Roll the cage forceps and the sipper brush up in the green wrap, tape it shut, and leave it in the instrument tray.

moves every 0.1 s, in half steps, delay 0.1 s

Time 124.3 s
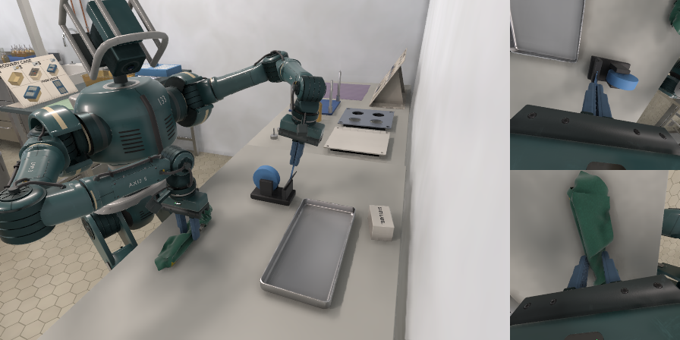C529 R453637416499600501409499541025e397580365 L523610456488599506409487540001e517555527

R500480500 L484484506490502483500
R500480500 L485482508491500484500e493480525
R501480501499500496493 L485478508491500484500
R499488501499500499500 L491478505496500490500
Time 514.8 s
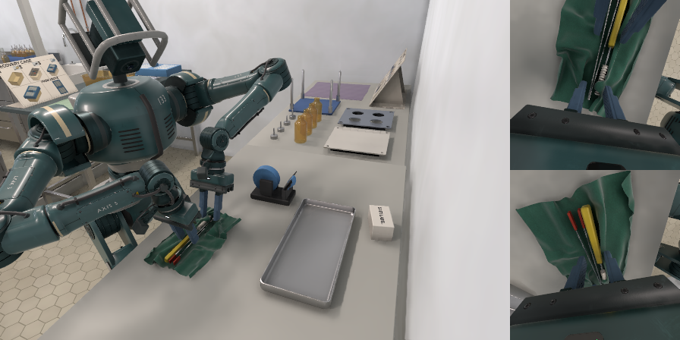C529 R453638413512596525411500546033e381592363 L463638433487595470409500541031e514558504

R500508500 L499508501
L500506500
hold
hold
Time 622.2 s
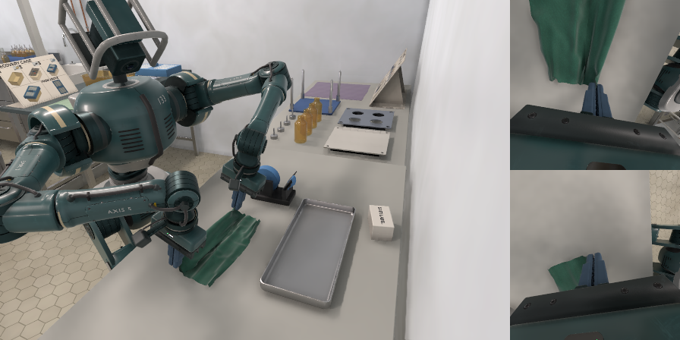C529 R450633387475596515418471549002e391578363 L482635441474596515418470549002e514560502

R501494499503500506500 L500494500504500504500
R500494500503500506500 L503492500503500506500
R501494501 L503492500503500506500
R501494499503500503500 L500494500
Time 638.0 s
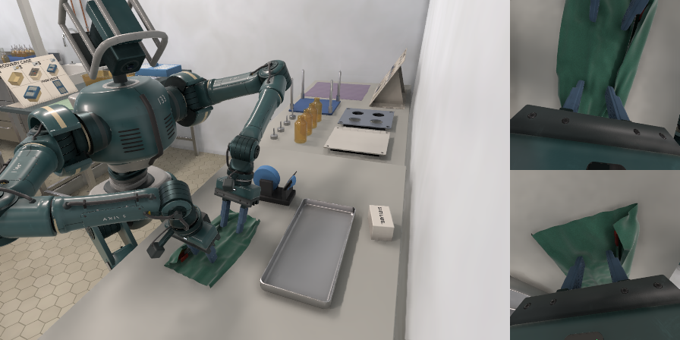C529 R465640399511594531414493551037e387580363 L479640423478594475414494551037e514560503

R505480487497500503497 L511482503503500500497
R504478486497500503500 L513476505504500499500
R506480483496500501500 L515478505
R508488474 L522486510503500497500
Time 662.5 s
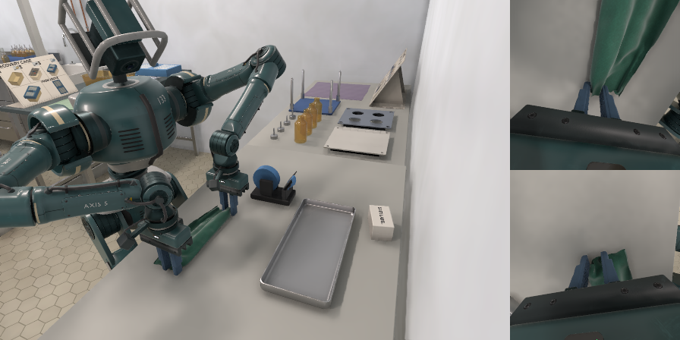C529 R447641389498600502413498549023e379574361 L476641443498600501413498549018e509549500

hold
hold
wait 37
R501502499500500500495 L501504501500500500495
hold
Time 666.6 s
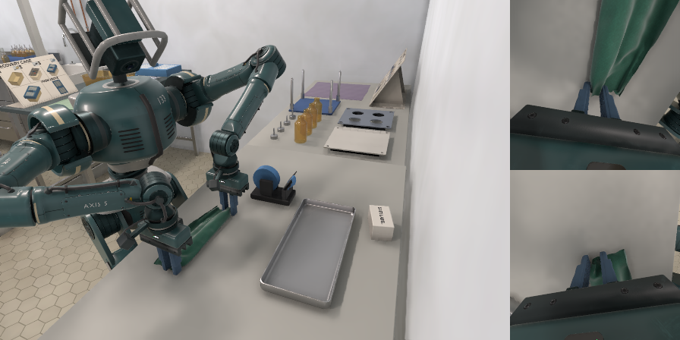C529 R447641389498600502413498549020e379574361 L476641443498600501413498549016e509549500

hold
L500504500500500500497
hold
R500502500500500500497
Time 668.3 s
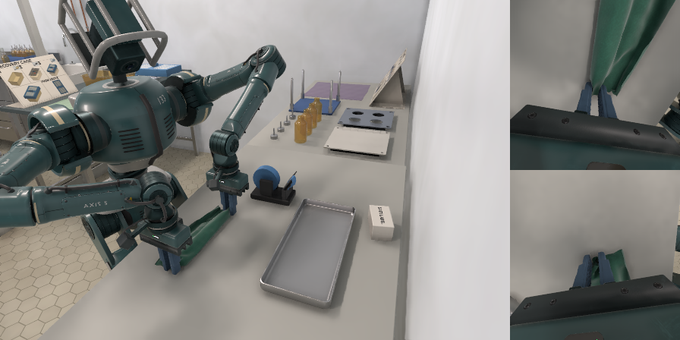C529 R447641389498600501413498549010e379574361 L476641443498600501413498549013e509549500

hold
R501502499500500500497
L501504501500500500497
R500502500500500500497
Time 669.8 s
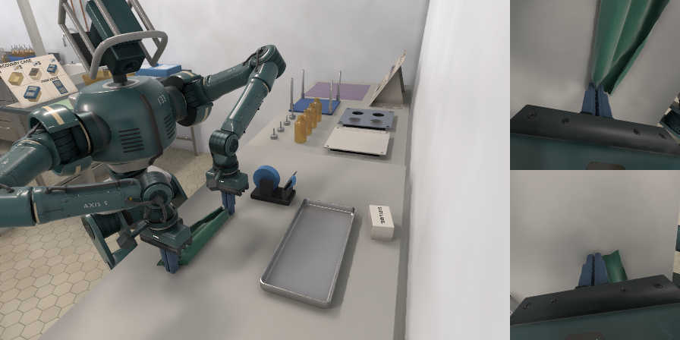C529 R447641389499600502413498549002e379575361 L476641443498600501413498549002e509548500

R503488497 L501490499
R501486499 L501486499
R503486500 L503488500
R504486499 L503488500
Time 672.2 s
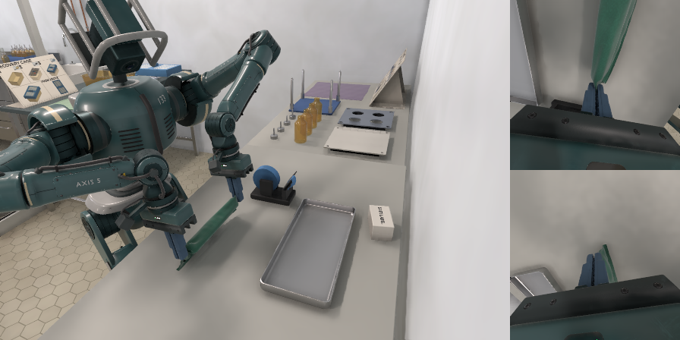C529 R456627385516598492414518548002e378569362 L485628439516598491414518548002e505538504

R516492491492500488500 L516494491494500487500
R515494489495500488500 L516494491494500487500
R513494491496500490500 L515494489493500490500
R509496495496500493500 L509496495
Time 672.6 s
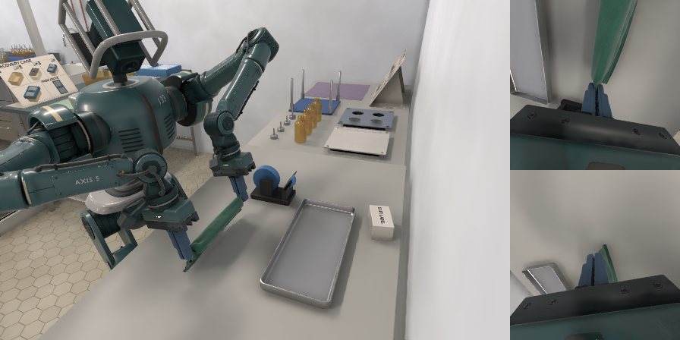C529 R459626383524596487416527547002e377569362 L489627437524596487416528547002e504536504

hold
hold
L500500500
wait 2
R497504500497500497500 L499504501499498496500
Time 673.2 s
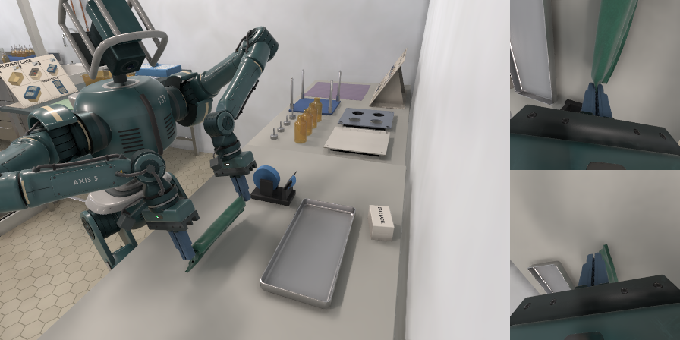C529 R460626383526595486417530546002e377569362 L489626437525596485417529547002e504536504

R497508500496500493500 L497508500495500491500
R496510501495500491500 L496508501495500488500
R496508501495500491500 L497506503495500491500
R497508503493500490500 L497508503495500491500
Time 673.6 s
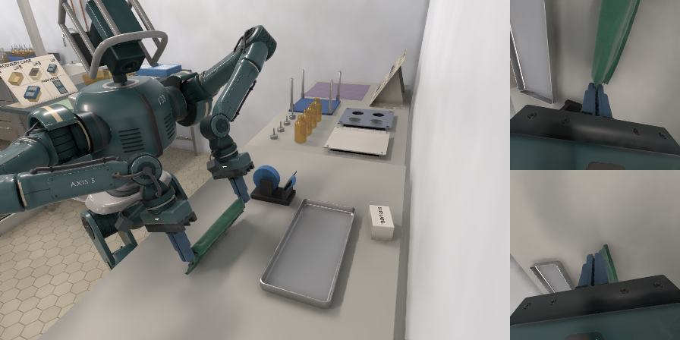C529 R459627383531593483418536545002e374571361 L489628437531593482418536545002e502535502

R497508503495500488500 L496508501493500490500
R494506505496500490500 L491508502495500491500
R488504505496500493500 L491506505496500493500
R488504505497500494500 L490506507496500493500e485492487
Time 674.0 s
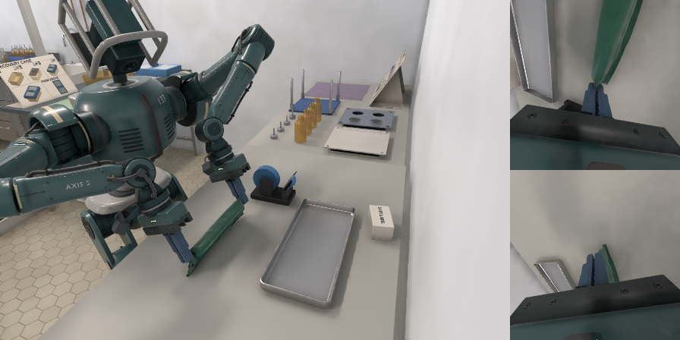C529 R458629384537590479421543544002e371572361 L487629438537591479421542544002e501534500

R488506505497500494500 L490504507496500493500
R488506505497500494500 L488504505497500494500
R488504505496500493500 L488504505497500494500
R488504505 L488504505
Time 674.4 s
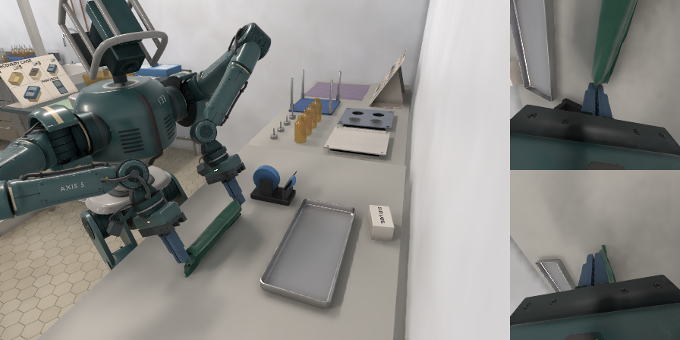C529 R456630385542588478423547543002e368574361 L485630439541588477423547543002e498533497

R487504504497500497500 L487504504499500496500
R489504502 L487504504
R490506504 L488504505
R488506505 L488504508499500499500
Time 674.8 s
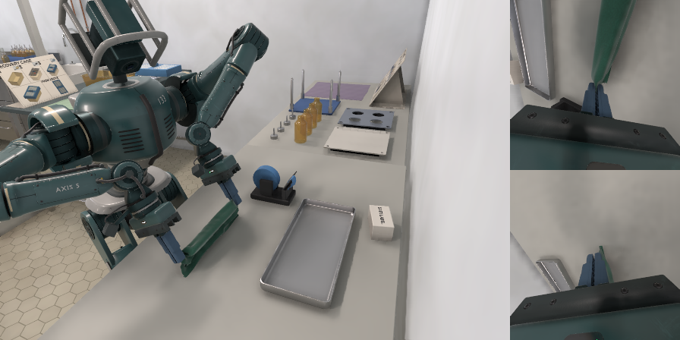C529 R453631386543587477424549542002e365574361 L483631440543587476424549543002e497533495

R488506505499500499500 L487504506
R488504505 L488506505
R488506505 L490506504
R490506504 L491506505
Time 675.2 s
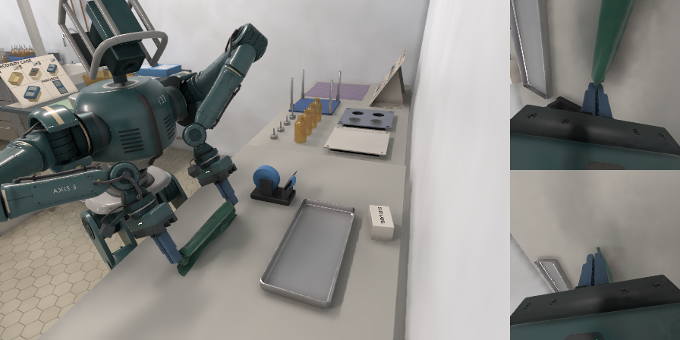C529 R451632387543587476424550542002e363575361 L480632441543587476424550542002e496533493

R490506504 L490506504
R490506504 L490506504
R490506504 L490506504
R494504503 L494504503
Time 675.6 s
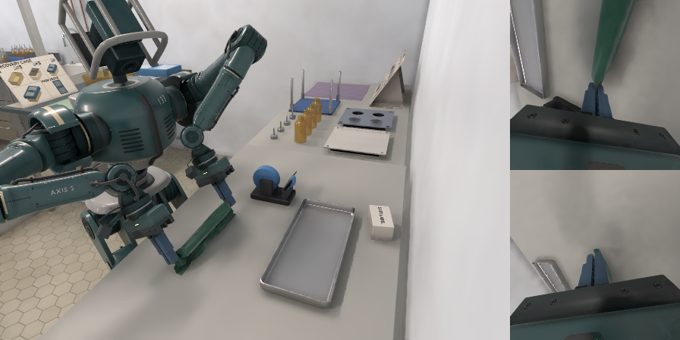C529 R449633388543587476424549542002e362576361 L478634442543587476424549542002e495534491

L499502501
hold
hold
hold
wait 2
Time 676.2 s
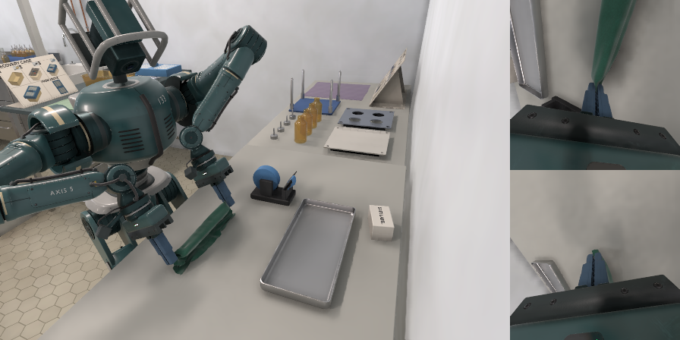C529 R448634388543587476424549542002e362576361 L478634442543587476424549542002e495534491

hold
hold
hold
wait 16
R494502503e499494501 L494504503
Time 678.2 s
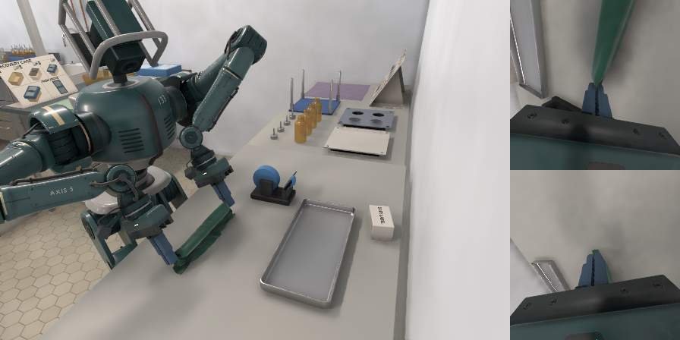C529 R448634388543587476424549542002e362576361 L478634442543587476424549542002e495534491

R491506505 L491506505
R488508505501500501500 L488506505501500501500
R490508504 L490506504
R490506504501500501500 L488508505501500501500
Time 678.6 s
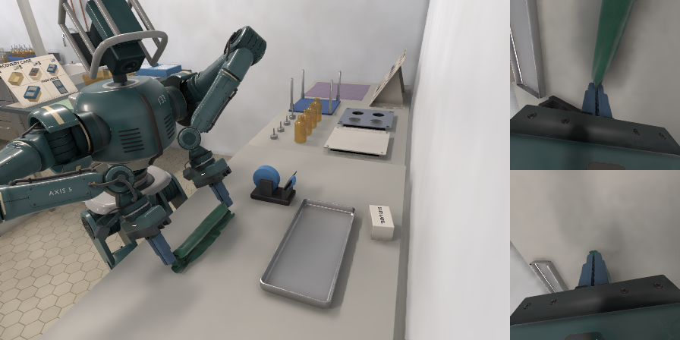C529 R446635389543587477424549542002e361576361 L476635443543587476424549543002e495535490

R490506504501500501500 L488508505501500501500
R490508504501500504500 L488508505501500504500
R488508505501500504500 L490506504501500504500
R488508505501500504500 L491506505501500504500e497500497
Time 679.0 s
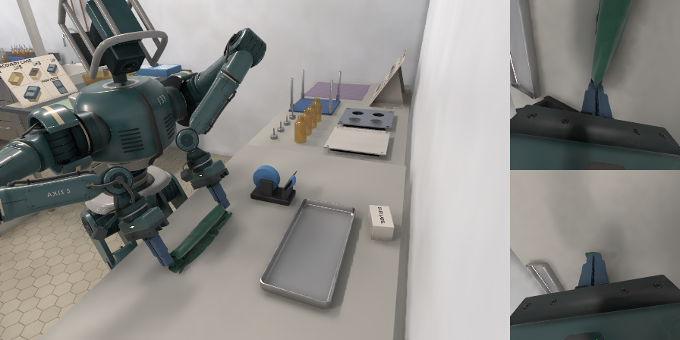C529 R444637390541589478422546543002e360576362 L474637444540589477423546543002e495536489

R488506505503500503500 L491506505503500503500
R488506505503500503500 L488506505503500503500
R491506505501500504500 L490506504503500506500
R493506504501500504500 L491506502
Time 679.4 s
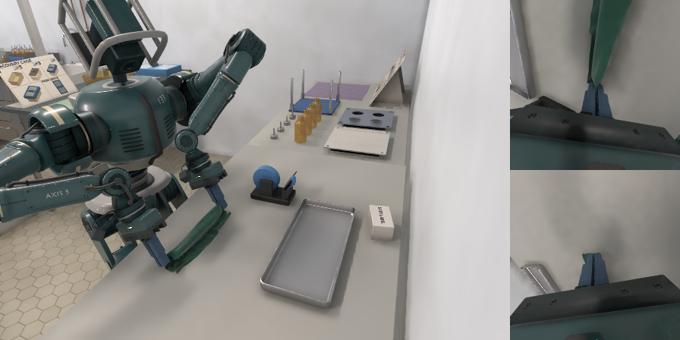C529 R442638391538590479421544543002e359577362 L471638445538590479421543544002e495536488

R494504503503500503500 L494504503
R494504503503500503500 L494504503501500501500
R494504503 L493504504503500503500
R494502503500500503500 L494504503
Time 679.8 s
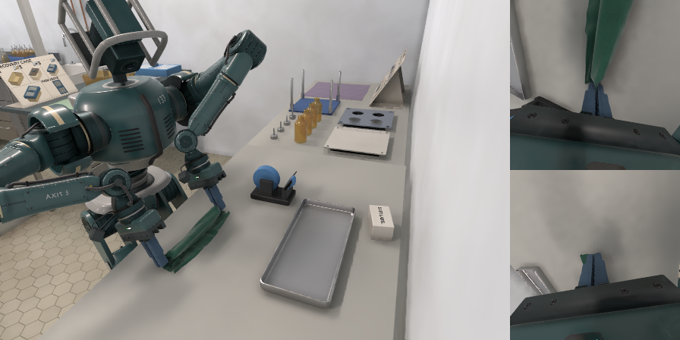C529 R441639391537591480421542544002e359577362 L470639445536591480421542544002e495537487

R494502503501500501500 L494502503501500501500
R496500501501500501500
hold
R500500500
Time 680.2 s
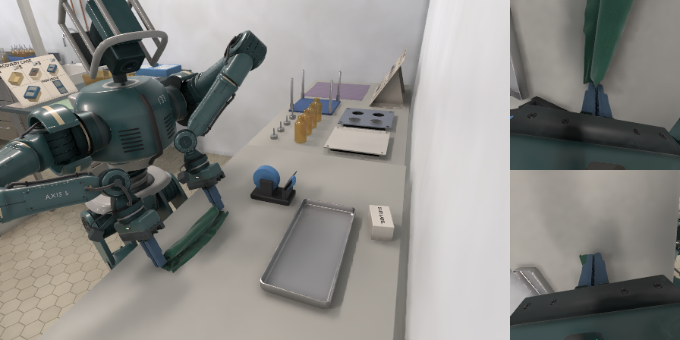C529 R440639392536591481420541544002e359577362 L469639445536591480420541545002e495537487

hold
R500500500500500500514 L501500501500500500514
R500500500500500500505 L500500500500500500505
R500498500500500500503 L500500500500500500504
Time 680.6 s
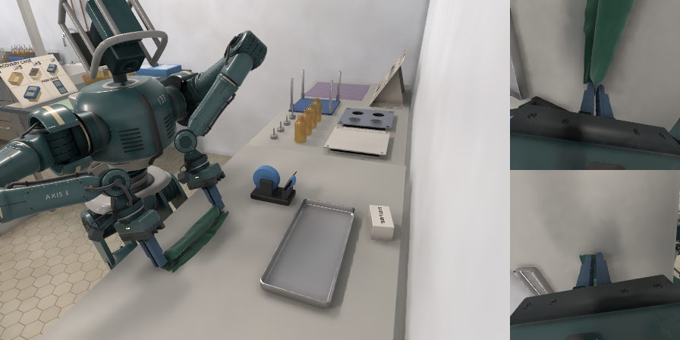C529 R440639392536591481420541544016e359577362 L470639446536591480420541545005e495537487

hold
hold
hold
R500498500500500500505 L500500500500500500505
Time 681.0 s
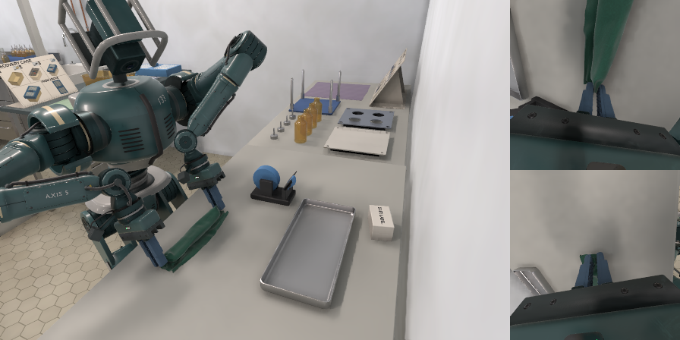C529 R440639392536591481420541544009e359577362 L470639446536591480420541545009e495537487

hold
L501498501
R496498493501500501500 L504496507500500503500
R492496485503500503503 L508496515501500504503
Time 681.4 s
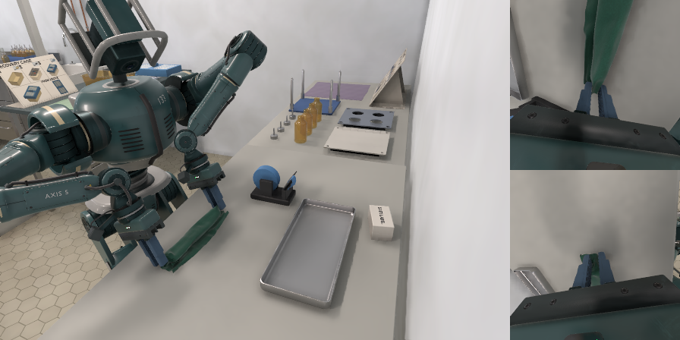C529 R440638391535592481420540544014e358576362 L470639446535592480420540545014e496537488

R491494481503500506500 L510496520503500506500
R491496481503500506500 L510496520504500507503
R499492482506500513500 L511490512508500512500
R508488482510500520505 L513484502512500519500
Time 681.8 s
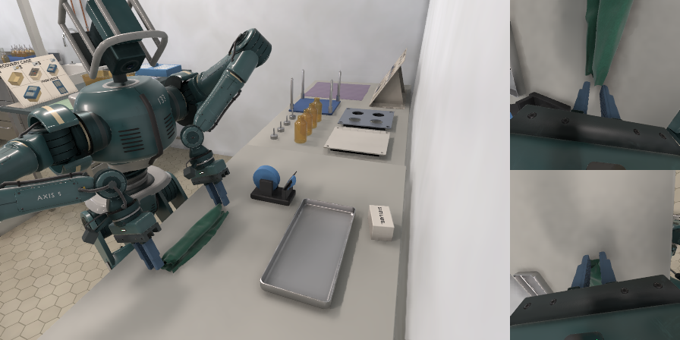C529 R438637387530594483418534546017e356576362 L472638450530594483418534546020e500536495

R515482484513500523500 L516482497513500523500
R516482488514500525500 L514484495514500525503
R519486491513500523500 L512488492513500523500
R521494497512500522500 L511492488512500522500
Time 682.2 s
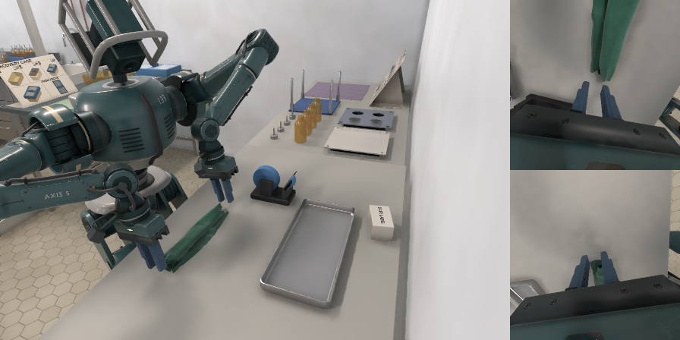C529 R442634385514599493414515548022e365572361 L475634449514599493414515548023e505539503

R523498498512500522500e557486500 L509498483512500522500
R523498498512500522505 L509498483510500520500e514524504
L506500492508500515500e508512500
R506498500 L503498497503500506504e503502500
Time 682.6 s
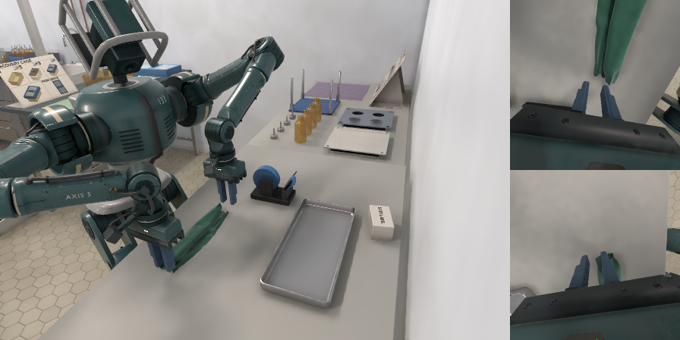C529 R446633384500600500413500548027e375570361 L477634446500600500413500549023e508543505

R499500501500500500497
R500500500 L500500500499500499497
hold
hold
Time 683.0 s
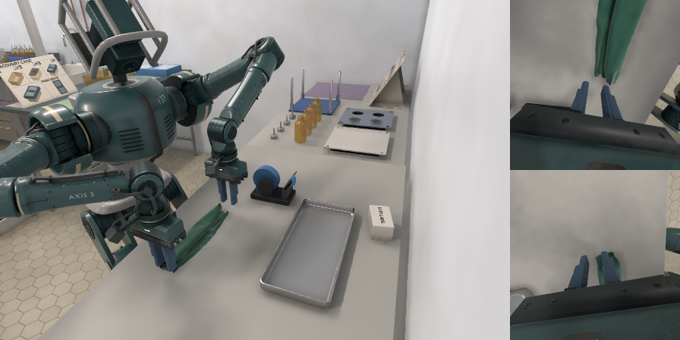C529 R446633384500600500413500548024e375570361 L476634446500600500413500549024e509543505

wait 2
R504506502501500501497 L500506494501500501497
R507514505501500501495 L499512490501500501495
R510518508501500501497 L498516489501500501497
R510516508501500501500 L499516490501500501500
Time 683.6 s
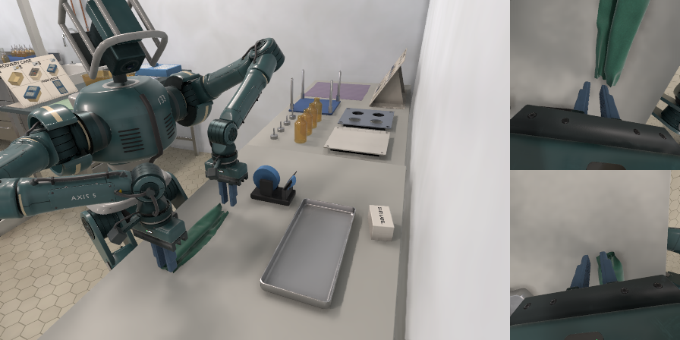C529 R447635385499600501413499548018e377571361 L476636444499600500413499549018e509545503

R507514507 L499514493
R503514503 L499514496
R500512503 L497512497
R500510503 L497510497
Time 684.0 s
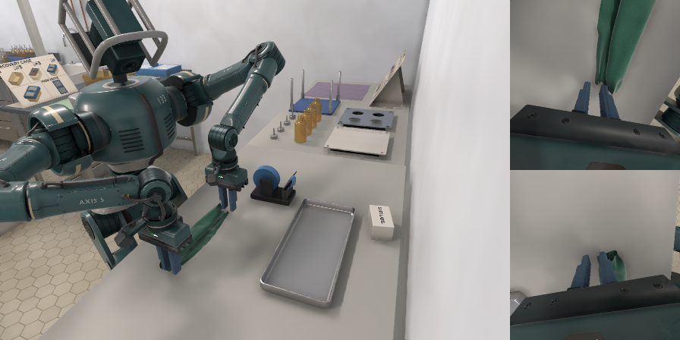C529 R448638386499600501413498548018e378572361 L476638443498600501413498549018e509547501

R500508503 L499506499
hold
hold
hold
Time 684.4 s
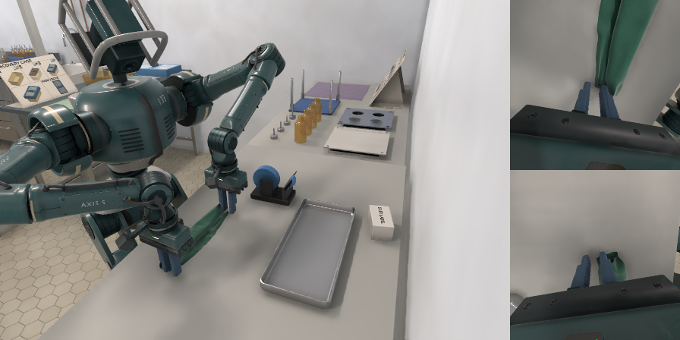C529 R448639386499600501413498548018e379573361 L476639443498600501413498549018e509547500

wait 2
R500502503 L499504496500500500497
R500506506 L496510493
R500508506 L497510494
R500508503 L497506497
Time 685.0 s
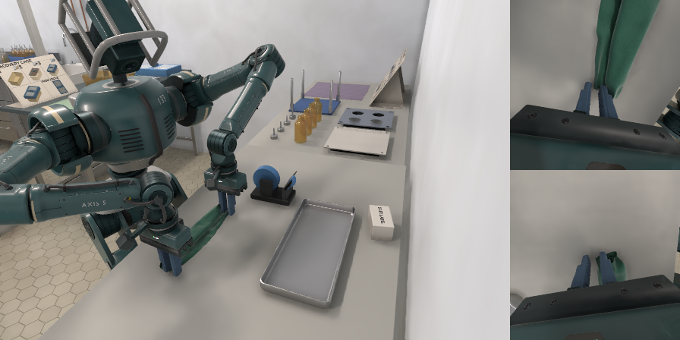C529 R448640387499600501413498549018e379573361 L475641442498600501413498549015e508548499

R499506501 L499504499
R499506501 L500506500
hold
hold
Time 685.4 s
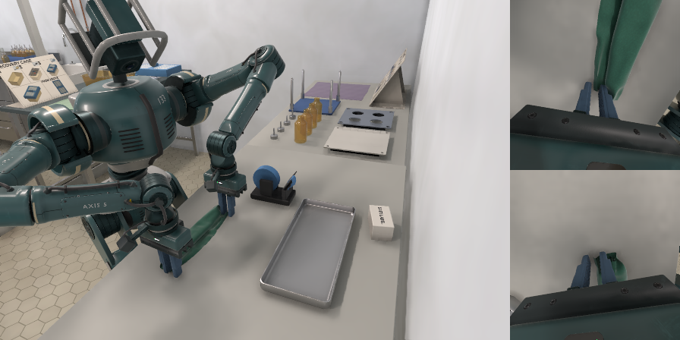C529 R448641388499600501413498548018e379573361 L475641442498600501413498549015e508548498

R500502500500500500496 L500504500500500500496
L499504501
R497500500500500500495 L499504501500500500497
R497502500500500500496 L499504501501500501497
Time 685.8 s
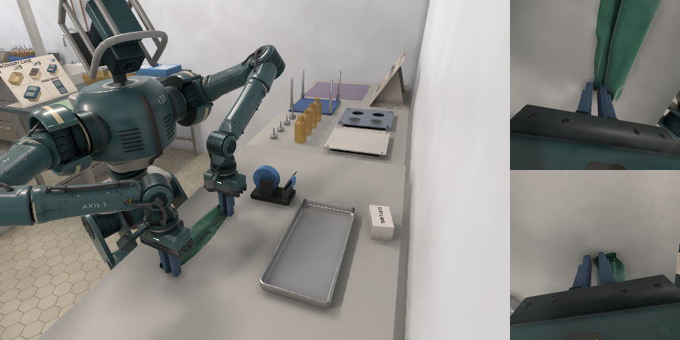C529 R447641388499600501413498548012e379573361 L475641442498600501413498549009e508548498

R497502500499500501497 L499504501
R499502501499500501497 L499506501500500500497
hold
R500502500500500500503 L499506501500500500506
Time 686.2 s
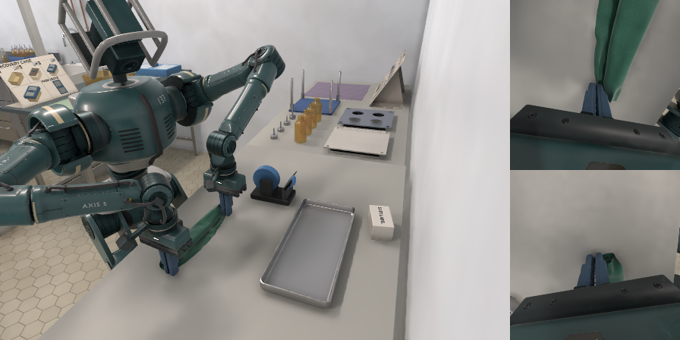C529 R447641388498600501412498548004e379573361 L475641442498600501413498549001e509548498

hold
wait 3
R500502500500500500497 L499504501501500499497
hold
hold
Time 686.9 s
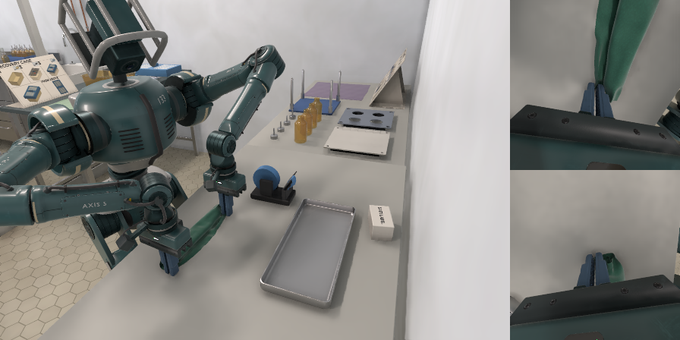C529 R447641388498600501412498548002e379573361 L475641442499600501413498549005e508548498

L500506503501500501505
hold
L500506500500500500505
R501502499500500500505
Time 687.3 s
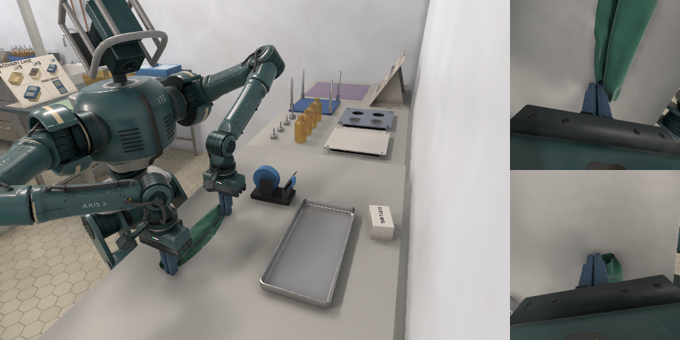C529 R447641388498600501412498548001e379573361 L474641442498600501413498549002e508548498

hold
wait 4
R500496500 L501500501
R497492500500500497500 L500496503499498499500
R497488500499500496500 L499490501499498496500
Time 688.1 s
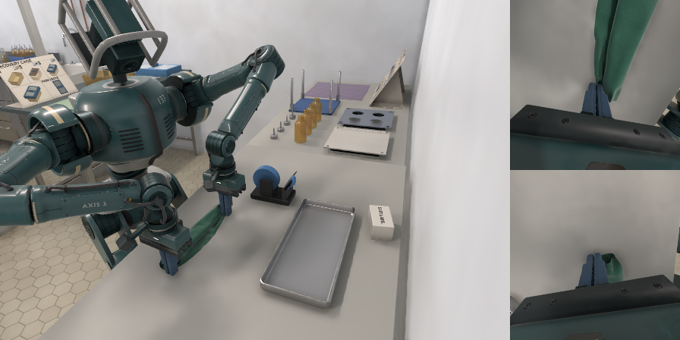C529 R447640388499600501412499548002e378573361 L475641442499600500413499549001e508548499

R499488501497500494500 L499488501497500494500
R500488500 L499486499
R500490500497500497500 L499488501497500497500
R496490501497500494500 L497488500497500494500
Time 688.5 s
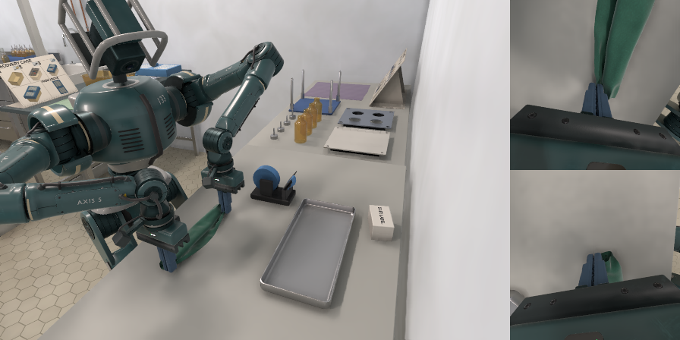C529 R446638388502600499412502548002e376572361 L474638442502600499413502549001e507545499

R493490504496500493500 L496490501496500493500
R493490504496500493500 L494490503496500493500
R496490504496500493500 L493492504496500493500
R496490501496500493500 L494492503496500493500
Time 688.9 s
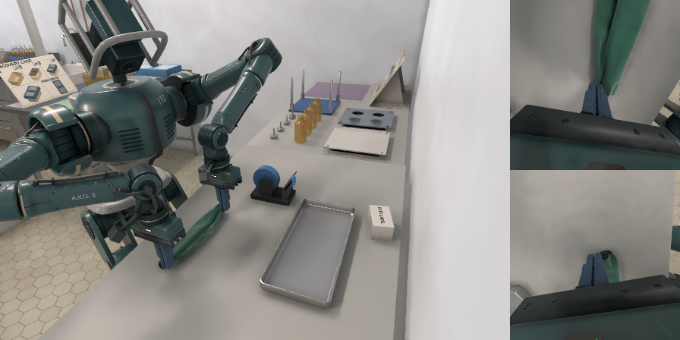C529 R445636389506600497413507548002e373572361 L473636443506600496413507548001e505542499

R494490503496500493500 L493492504496500493500
R493492504496500493500 L493492504496500493500
R491494505496500493500 L491494505496500493500
R491496505496500493500 L488496505497500494500
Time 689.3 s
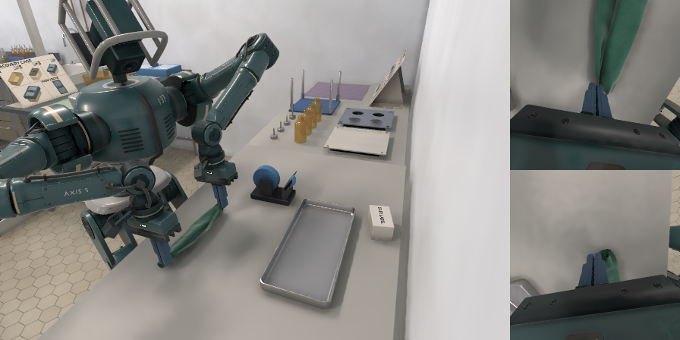C529 R444634389512599494413513548002e370572361 L472635444512599494413513548001e503539498

R493496504496500493500 L490496504496500493500
R491496505497500494500 L491496505496500493500e485482495
R491496505497500494500 L491496505496500496500e486484496
R494498503 L496498504497500497500
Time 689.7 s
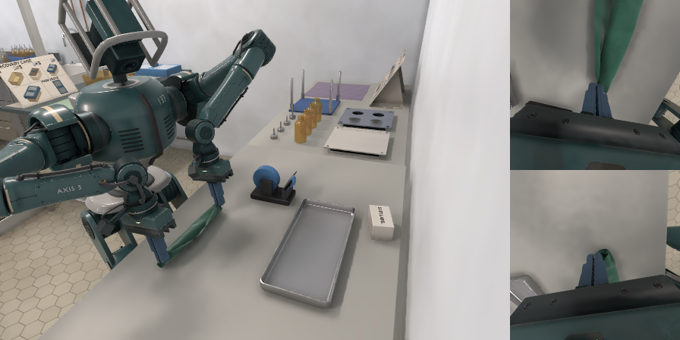C529 R442633390516598492414518548002e366572361 L470634445516598491414519548001e500536497

R499500501499500499500 L499500501
hold
hold
hold
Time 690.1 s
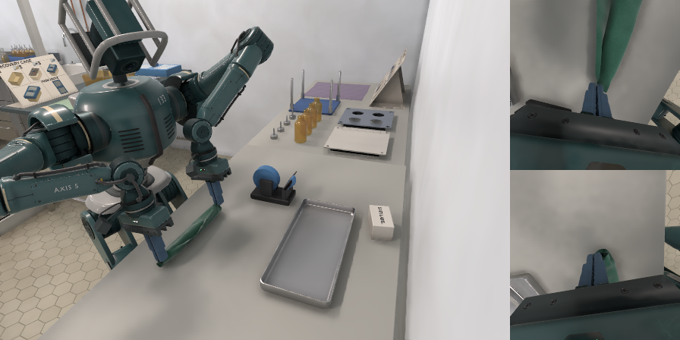C529 R442633391518598491414520547002e366572361 L469634445517598490414520547001e500536497

hold
R496500501499500499500 L496500501500500497500
R493500501497500497500 L493498504
R491498502497500497500 L491498505499500496500
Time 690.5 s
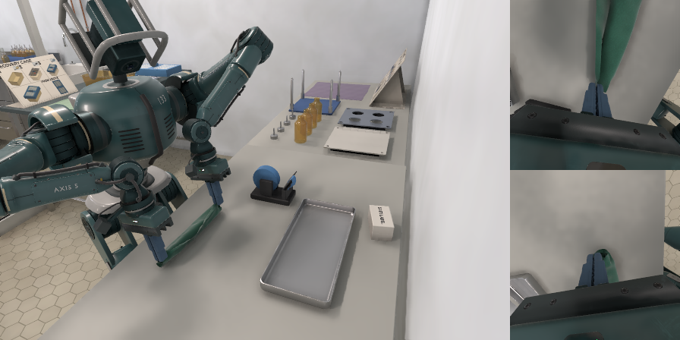C529 R441633391519598490414521547002e365572361 L469634445518598490414521547001e499535496

R490498504499500496500 L491498505496500496500
R490498504499500496500 L491500505496500496500
R490498504499500496500 L491498505497500497500
R491498502497500497500 L491500505499500496500
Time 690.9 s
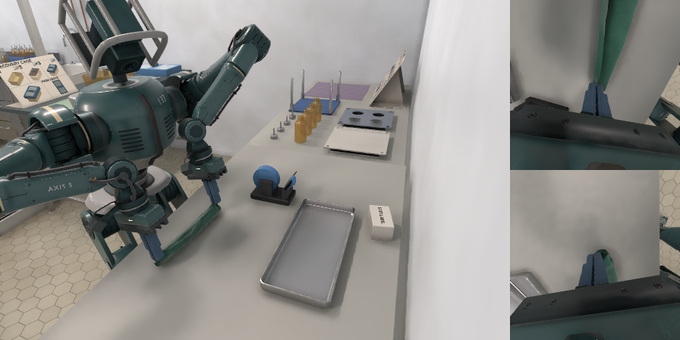C529 R439633392522597489415524547002e362572362 L467633447521597488415525547001e498534495

R493500504496500496500 L491500505499500496500
R493502504 L490502504499500496500
R491502502499500496500 L493502504497500497500
R491500502499500496500 L493500504497500497500
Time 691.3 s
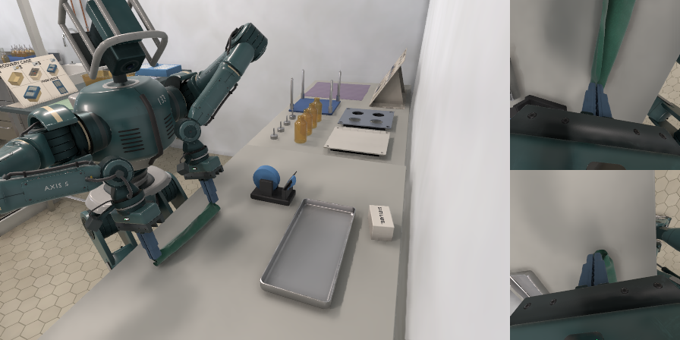C529 R437633392524596487416528547002e360573362 L465634447524596486416528546001e495533493

R493500504497500494500 L493500504497500497500
R496500504 L494500503
hold
hold
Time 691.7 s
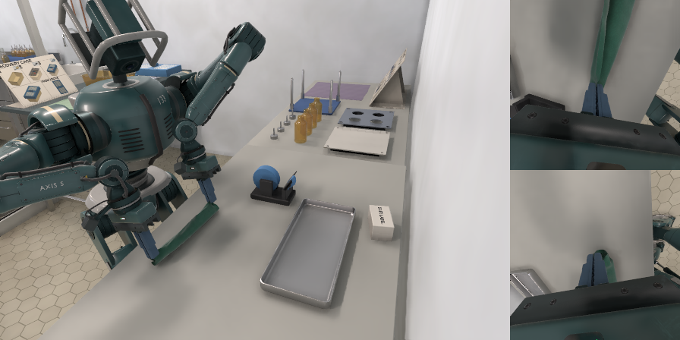C529 R436633393526595486416530546002e358573362 L464634448525596486416529546001e494532492

hold
R497504500 L499504501
R496508501 L497508503
R493510504 L494510503
R493508504 L496508501
